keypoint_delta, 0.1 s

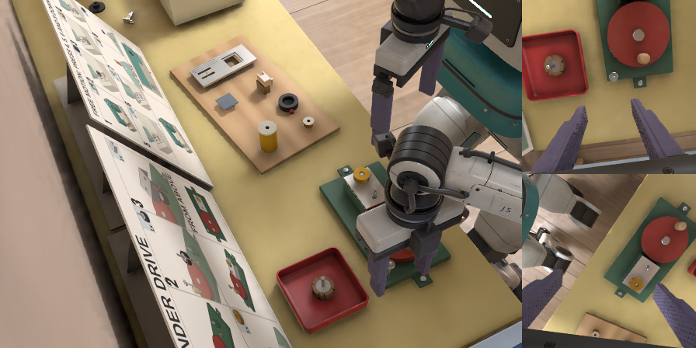R 165 765 706, 0 100 0, -63 0 -78, 128. L 133 837 461, 0 100 0, 90 0 43, 62. Base. Camera 931, -6 79 61, 100 8 0

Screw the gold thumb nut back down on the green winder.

done
